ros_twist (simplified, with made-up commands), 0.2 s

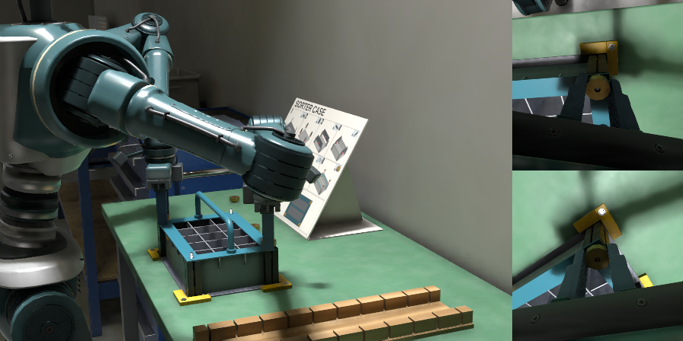R 370 -185 88, 0 0 -100, -50 -87 0, 25. L 262 76 88, 0 0 -100, 46 89 0, 25. Base. Camera -262 -1315 529, 46 86 -23, 88 -48 -3

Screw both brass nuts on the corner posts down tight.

right_twist: {linear: {x: 0.000, y: 0.000, z: 0.000}, angular: {x: 0.00, y: 0.00, z: -0.03}}
right_gripper: {position: 0.000}
left_twist: {linear: {x: 0.000, y: 0.000, z: 0.000}, angular: {x: 0.00, y: 0.00, z: 0.00}}
left_gripper: {position: 0.000}
cmd_vel: {linear: {x: 0.000, y: 0.000}, angular: {z: 0.00}}
